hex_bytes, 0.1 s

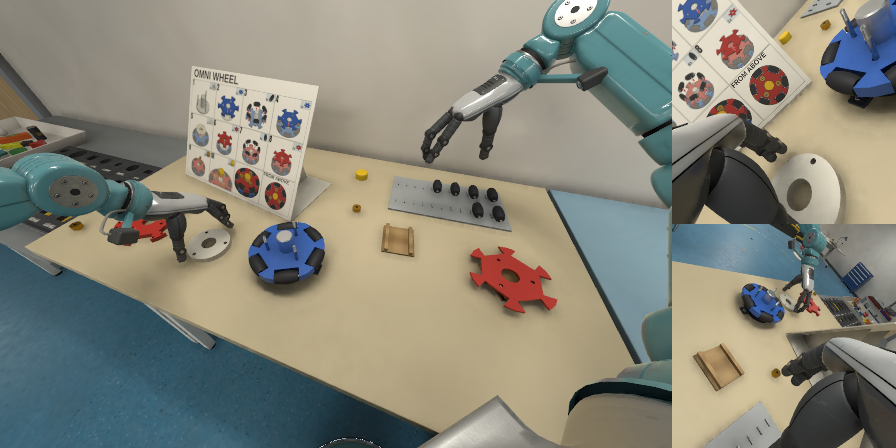R 244 216 423, 0 100 0, -100 0 -5, 96, tips 15 -10 124, 24 104 125, 6 104 126. L -278 355 322, 1 100 1, -51 1 -86, 96, tips 15 10 124, 24 -102 125, 6 -104 126. Base. Head -23 44. Camera 383, 0 70 72, 100 0 0

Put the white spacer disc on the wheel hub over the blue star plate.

800800800800800800015800800800800800800800800800804803833800800800000800800800800800800800800800800800800800800
